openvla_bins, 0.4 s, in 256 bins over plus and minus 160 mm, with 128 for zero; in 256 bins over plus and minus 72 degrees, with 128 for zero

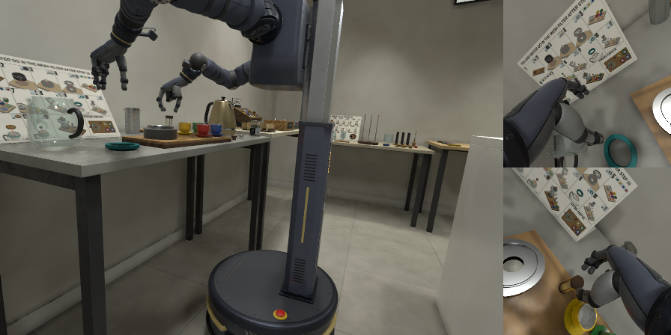R -339 -244 1142, -10 98 18, -99 -11 6, 36, tips 15 22 124, 24 73 126, 7 73 125, -10 42 57, -22 41 51. L -440 -258 872, -6 98 19, 93 13 -35, 81, tips 15 1 125, 24 -95 125, 6 -95 126, -10 -40 66, -21 -39 60. Base. Camera 931, 7 -98 -19

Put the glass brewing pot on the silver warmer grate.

145 110 169 128 126 128 111 128 128 128 128 128 128 128 128 128 128 128 131 129 128 133 95 142 71 129 112 125 255 128 133 128 128 122 128 128 122 128 128 128 128 128 128 128 128 128 128
